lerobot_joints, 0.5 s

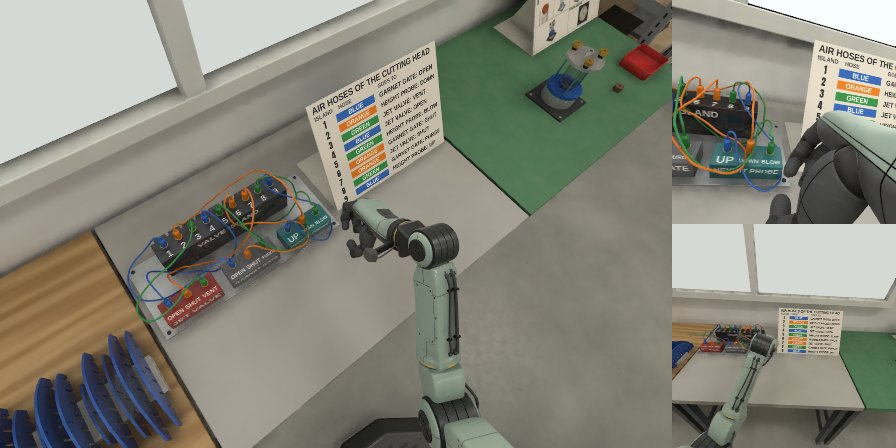R joints 20 23 110 18 -89 11, 685 -102 120, 18 33 -93, 95 -30 7, 12, tips 22 34 129, 23 78 130, 8 52 89, -13 48 80. Torso joints 614. Base. Camera 384 187 948, 36 -30 -88, -52 -85 7
{"j1.pos": 19.6, "j2.pos": 22.5, "j3.pos": 109.5, "j4.pos": 18.4, "j5.pos": -89.3, "j6.pos": 11.3, "grip.pos": 10, "thumb_x.pos": 22.1, "thumb_y.pos": 33.9, "thumb_z.pos": 129.2, "index_x.pos": 23.3, "index_y.pos": 77.7, "index_z.pos": 130.5, "middle_x.pos": 8.3, "middle_y.pos": 52.0, "middle_z.pos": 89.0, "ring_x.pos": -13.3, "ring_y.pos": 48.4, "ring_z.pos": 79.6, "t1.pos": 613.9, "forward.pos": 0.0, "left.pos": 0.0, "turn_left.pos": 0.0}

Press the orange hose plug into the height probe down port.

{"j1.pos": 10.3, "j2.pos": 25.9, "j3.pos": 108.0, "j4.pos": 2.3, "j5.pos": -88.4, "j6.pos": 0.2, "grip.pos": 8, "thumb_x.pos": 22.7, "thumb_y.pos": 36.1, "thumb_z.pos": 128.9, "index_x.pos": 23.3, "index_y.pos": 76.9, "index_z.pos": 130.5, "middle_x.pos": 8.3, "middle_y.pos": 52.0, "middle_z.pos": 90.0, "ring_x.pos": -13.3, "ring_y.pos": 48.5, "ring_z.pos": 80.5, "t1.pos": 613.9, "forward.pos": 0.0, "left.pos": 0.0, "turn_left.pos": 0.0}
